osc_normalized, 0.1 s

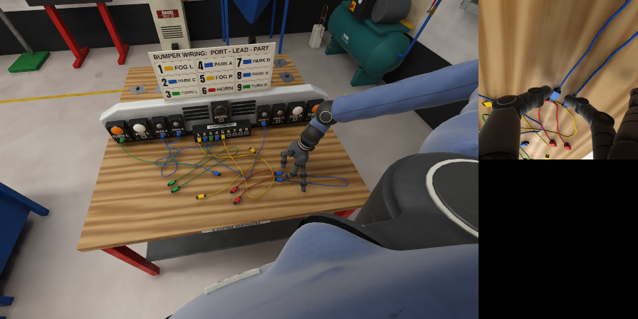R 508 -538 900, 13 21 -97, -98 14 -10, 76, tips 0 -24 176, 15 126 155, -15 22 178. Base. Head -30 53. Camera 119 -48 1751, 52 -30 -80, -51 -86 0

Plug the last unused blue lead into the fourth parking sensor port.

[0.000, 0.005, -0.032, 0.000, 0.000, 0.000, 0.01, 0.000, 0.000, 0.000, 0.000, 0.000, 0.000, 0.000, 0.000, 0.000, 0.000, 0.000, 0.000, 0.000, 0.000]
